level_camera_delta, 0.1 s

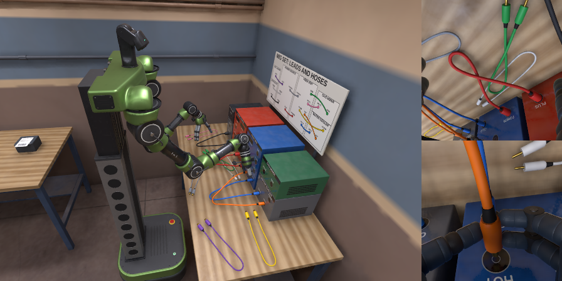R 271 948 1041, 20 97 11, -21 -7 98, 12, tips 0 -15 129, 12 14 130, -12 15 130. L -10 872 1349, 23 95 -21, 68 0 73, 126, tips 0 75 146, 12 -74 147, -12 -74 147. Base. Camera 1061, 2 56 83, 100 -4 0

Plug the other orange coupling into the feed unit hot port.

R505500501499501502488t500507497i500495497m500493497 L500500500t500500500i500500500m500500500 B500500500
